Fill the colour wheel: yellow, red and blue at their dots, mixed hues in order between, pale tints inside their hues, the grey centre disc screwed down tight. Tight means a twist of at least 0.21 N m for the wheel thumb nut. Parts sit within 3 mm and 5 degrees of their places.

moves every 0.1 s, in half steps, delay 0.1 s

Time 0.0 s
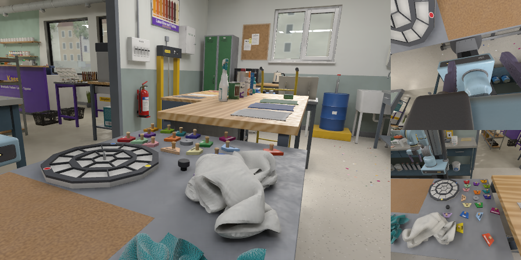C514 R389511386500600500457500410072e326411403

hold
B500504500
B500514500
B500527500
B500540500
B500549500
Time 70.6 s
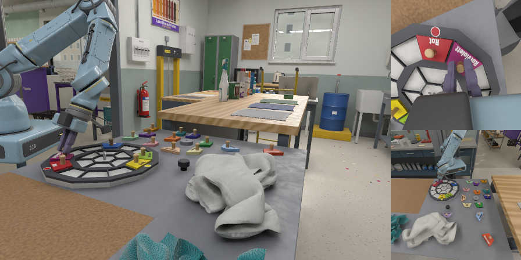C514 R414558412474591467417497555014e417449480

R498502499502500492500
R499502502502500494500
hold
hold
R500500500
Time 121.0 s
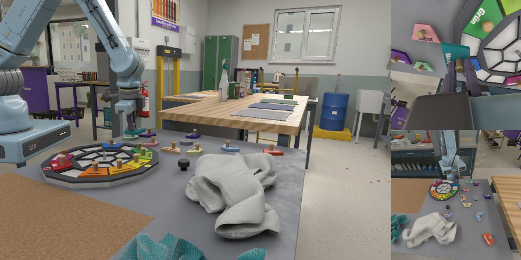C514 R451549448504599511482511402014e402432449

R495534490500510500500
R498530499500504500500
R499520502500502500500
R500510500
hold
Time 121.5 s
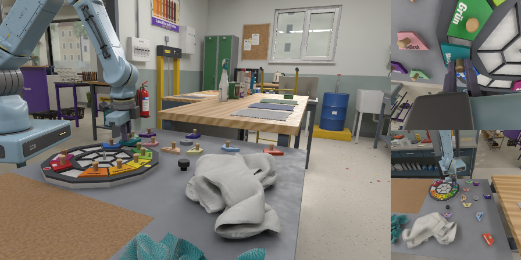C514 R450556446505599512474512404014e405435447

hold
hold
R501502498
R501506496
R501508496
R501508498
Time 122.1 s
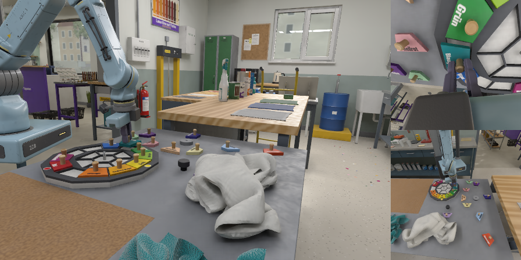C514 R450557445505599511474512404014e407436446

hold
R500502500
hold
hold
R500502500499500498500
R501506502499502498500
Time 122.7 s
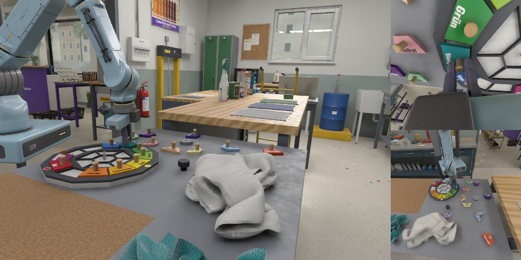C514 R450558445505599511474512404014e407437446

R501508502
R500506500
R499504498
R499502496
R499502496
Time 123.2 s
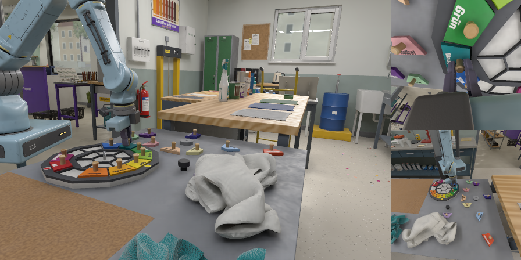C514 R450559445506599511474512404014e408437446

R499502496498500499500
R499504498496500501500
R500504500493500504500
R502504501490500505500
R502504501490500505500
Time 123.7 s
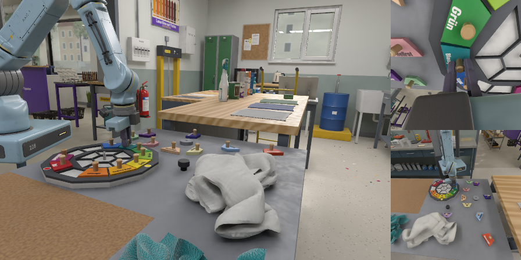C514 R450560444504600506473507404014e409438450

R502504501491500503500
R502504501491500501500
R502504501
R502504501498500501500
hold
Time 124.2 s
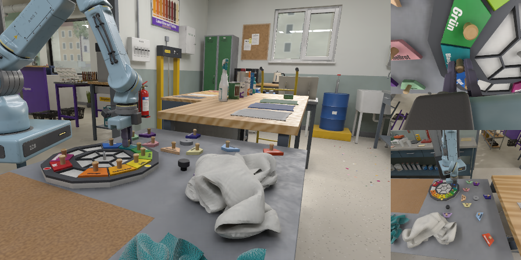C514 R450560445502600500473500404014e410439456

hold
R500500500
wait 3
R500500500500500500515
R500500500500500500511
hold
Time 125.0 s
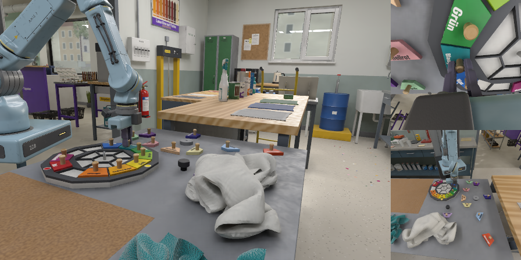C514 R450560445501600499473500404016e410439457

hold
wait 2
R501502502
R501502504
hold
hold
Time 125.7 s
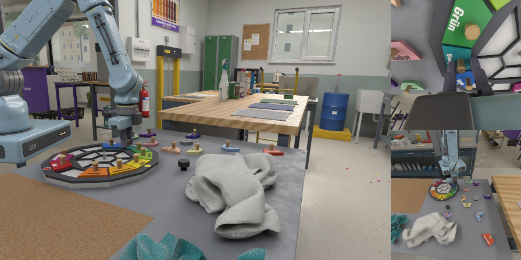C514 R450561445501600499473500404025e411439457

hold
R499482498
R500464500
R510456514500492500500
R525458528500484500500
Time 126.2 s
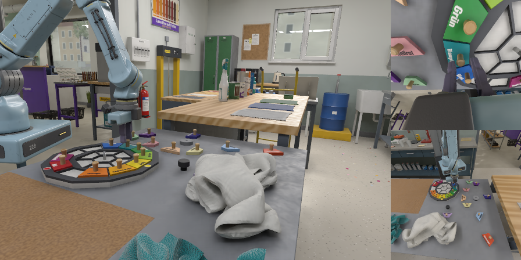C514 R451554446501600499476500403025e407435458

R540468546502478501500
R553480560502472501500
R564490570500468500500
R571492574500466500500
R575492577500464500500
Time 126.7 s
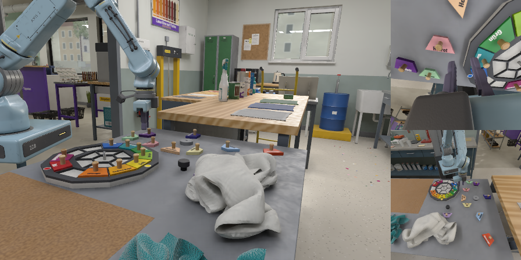C514 R466549463501600500503500400025e410438465

R573494575500464500500
R571496574500462500500
R570500572500462500504
R568504571500464500500
R562508569500466500500
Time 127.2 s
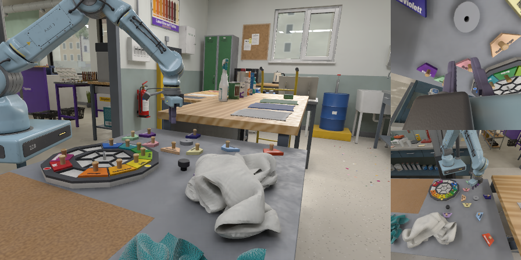C514 R484548481500600500534500406028e417447472

R557508566500470500497
R553508558500474500500
R547514550500478500500
R543520543500480500500
R532524531502486499500
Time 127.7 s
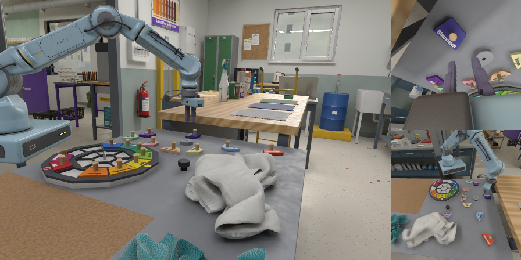C514 R500551498500600500559500419026e428465480

R522528523502490499500
R512528514500492500500
R505524506500496500504
R500514500
hold
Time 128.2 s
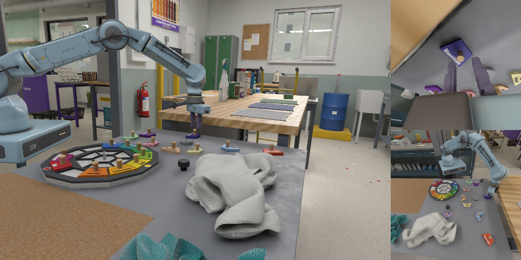C514 R503557502500600501563501423030e431472482

R500500500500500500497
R500500500
hold
hold
hold
R501504502
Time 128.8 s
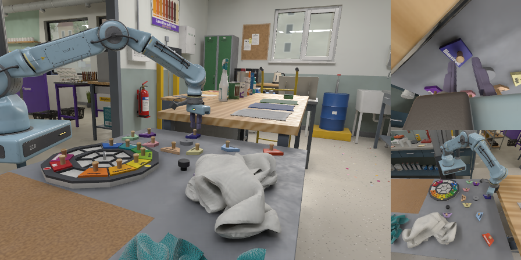C514 R503558501500600501563501423027e431473481

R501510502498500499500
R499514502
R500514500
R500514500
R499514502
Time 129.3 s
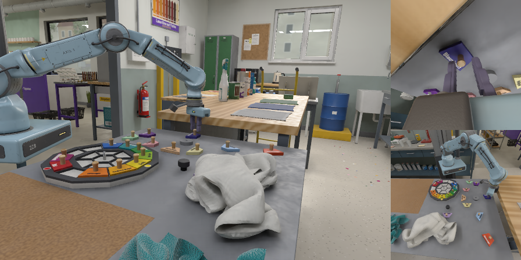C514 R503561502500600500563500423027e432475482

R499510502
R499508502
hold
hold
R500500500500500500484
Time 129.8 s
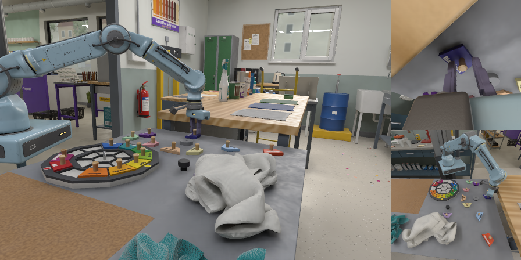C514 R503563502500600500563500423027e432476483

hold
hold
hold
hold
R500500500500500500496
R500500500500500500505
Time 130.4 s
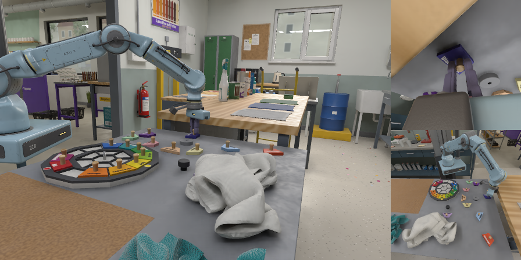C514 R503563502500600500563500423014e432476483

hold
hold
R502484501
R501464502
R498448499500502500500
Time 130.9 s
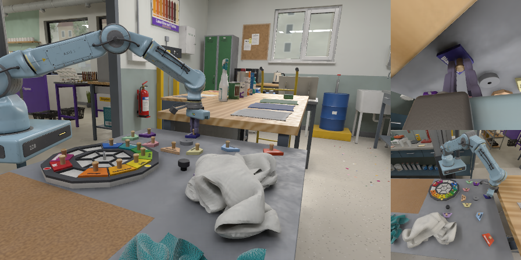C514 R503562502500600500563500423014e432475482

R491444495
R470448476501506502500
R446458456501510502500
R429472445501512502500
R419484444501512502500
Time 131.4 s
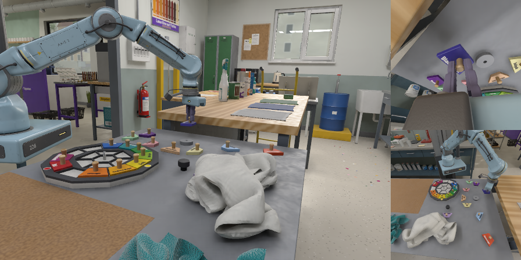C514 R495548496499600501559501419014e424456477

R418492439501512504500
R423496439501514504500
R421498438503516505500
R420494440503514503500
R421492438501514502500
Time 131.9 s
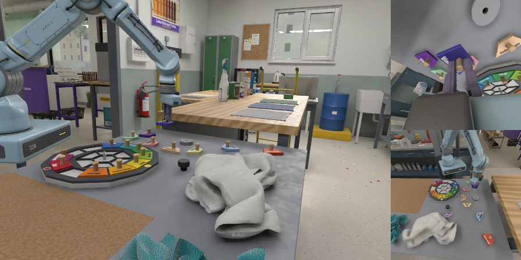C514 R472546479496600503547504412014e412440467

R421494436501514504500
R421496438503516505500
R421498438503516505500
R420498440501514502500
R421502442501514502500
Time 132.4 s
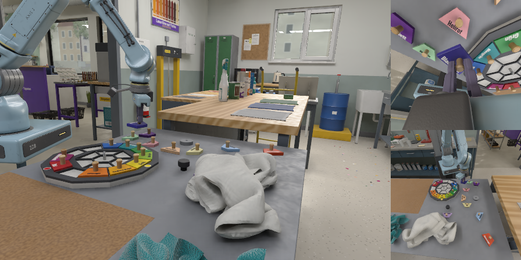C514 R451545462494600506534507406014e400430457

R419502442503514503500
R421502442503512503500
R427506451501510502500
R435512459501508502500
R448516465501508502500
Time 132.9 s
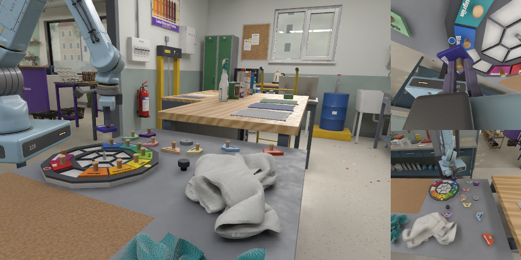C514 R430546448493599509523510403014e391425448

R459520471501506502500
R478528483500504500500
R492536493500502500500
R501530498
R502522499
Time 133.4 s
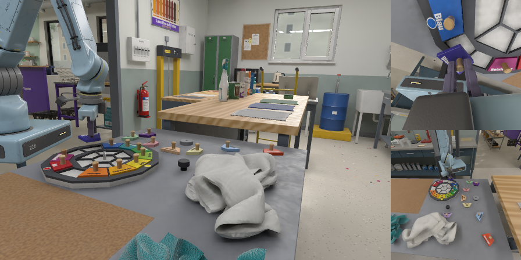C514 R422552442493599510519511402014e393427444

hold
R500504500
hold
hold
R503504497
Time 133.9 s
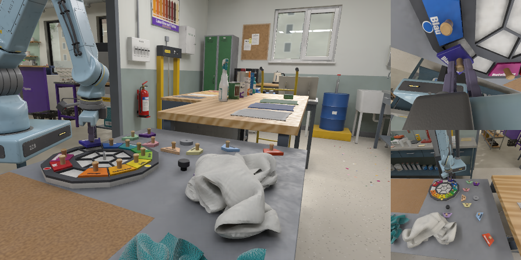C514 R422555442493599510519511402014e396429443

R504506495
R504508495
R501506496
R501504498
hold
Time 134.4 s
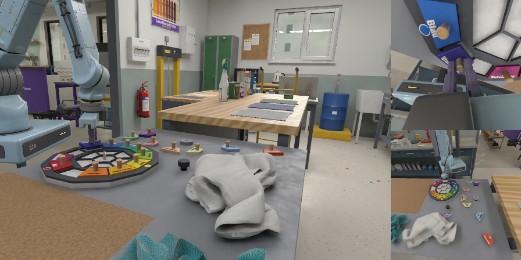C514 R423557441493599510519511402014e398430442

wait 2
R499502502
R499504502498500499500
R499504502
R500504500
R501504496
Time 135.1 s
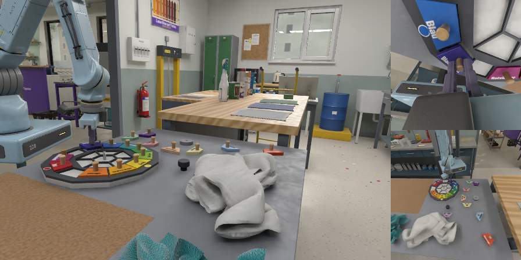C514 R423558442493599509519510402014e399431442

R503502497
R503502497
R503502497498500499500
R502502499495500496500
R499502502492500493500
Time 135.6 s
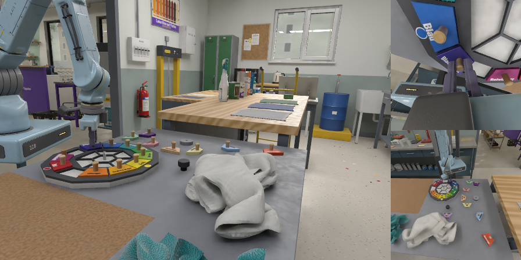C514 R424559441493599508519509402014e399431443

R500502500492500493500
R500504500492500493500
R502504501494500494500
R501504502493500496500
hold
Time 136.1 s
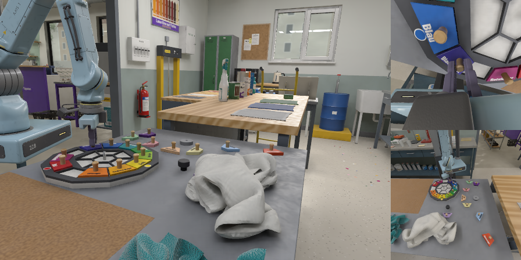C514 R423559441499600501519501402014e400431447

hold
hold
R500500500500500500500
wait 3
R500500500500500500514
R500500500500500500511
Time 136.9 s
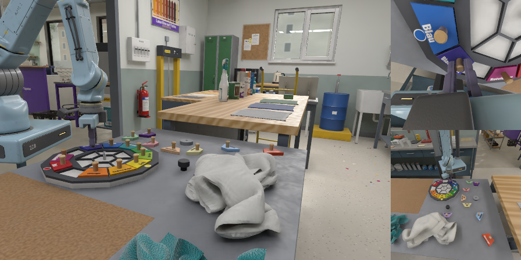C514 R423559441500600499519499402014e400430449

hold
hold
hold
R499500502
R497500503
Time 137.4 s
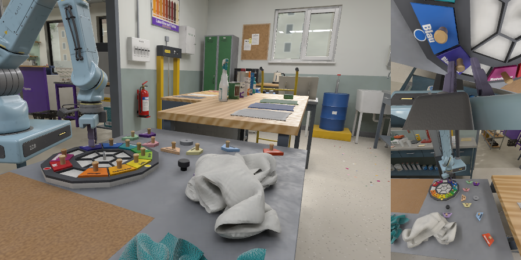C514 R423559441500600499519499402025e400430449

hold
hold
hold
R499486502
R501470502500502500500
R507458512501510498500
